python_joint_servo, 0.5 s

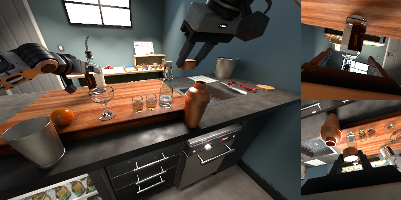R joints 124 49 -71 110 -82 104 -123, 409 -187 254, 56 7 -83, -12 99 1, 45. L joints 95 43 -76 91 47 -56 49, 664 191 187, 92 -13 -37, 14 99 0, 110. Torso joints 331. Head -11 29. Camera 129 -18 296, 86 -17 -48, -20 -98 0
right.servo_j([2.157, 0.856, -1.240, 1.919, -1.426, 1.811, -2.153])
right.gripper.move(0.045)
left.servo_j([1.662, 0.756, -1.323, 1.593, 0.824, -0.979, 0.855])
left.gripper.move(0.110)
torso.move(0.331)
head.move(-0.199, 0.498)

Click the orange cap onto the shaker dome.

right.servo_j([2.056, 1.073, -1.236, 1.996, -1.488, 1.766, -2.301])
right.gripper.move(0.036)
